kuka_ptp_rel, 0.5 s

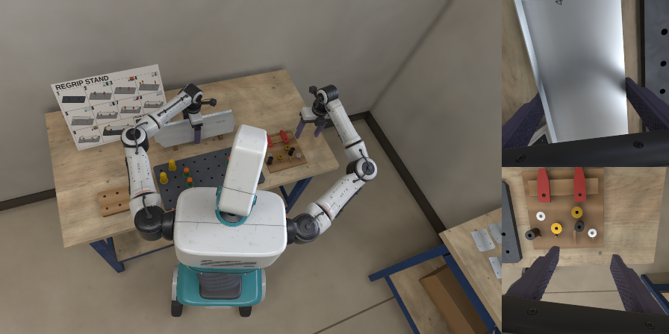R joints 100 49 -81 79 -87 108 -160, 520 -337 188, 0 0 -100, 18 -98 0, 77. L joints 89 21 -90 62 89 -89 -28, 588 154 48, 1 0 -100, -93 -36 0, 111. Torso joints 358. Base. Camera -293 88 1328, 48 -14 -87, -1 -99 15

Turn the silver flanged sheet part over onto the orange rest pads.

R: PTP_REL {A1 3.22, A2 -3.45, A3 -2.33, A4 -7.42, A5 8.97, A6 3.42, A7 5.59}
R: GRIP(83.9)
L: PTP_REL {A1 4.73, A2 4.26, A3 1.53, A4 7.54, A5 4.44, A6 -1.93, A7 3.46}
L: GRIP(100.7)
SET_torso({t1 -8.6})
